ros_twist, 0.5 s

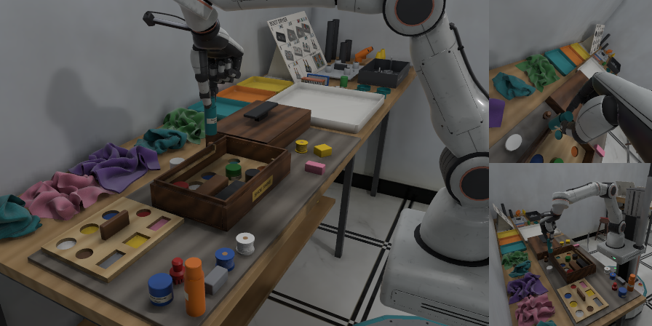R 680 -17 200, 0 0 -100, 18 -98 0, 9, tips 21 45 176, 22 87 178, 9 63 90, -14 60 80, -31 59 72. Camera 150 904 536, 38 -81 -44, -90 -43 1

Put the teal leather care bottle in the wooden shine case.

twist: {linear: {x: -0.104, y: -0.035, z: -0.059}, angular: {x: 0.01, y: 0.01, z: 0.00}}
gripper: {position: 0.000}
thumb: {thumb_x: 0.000, thumb_y: 0.000, thumb_z: 0.000}
index: {index_x: 0.000, index_y: 0.000, index_z: 0.000}
middle: {middle_x: 0.000, middle_y: 0.000, middle_z: 0.000}
ring: {ring_x: 0.000, ring_y: 0.000, ring_z: 0.000}
little: {little_x: 0.000, little_y: 0.000, little_z: 0.000}
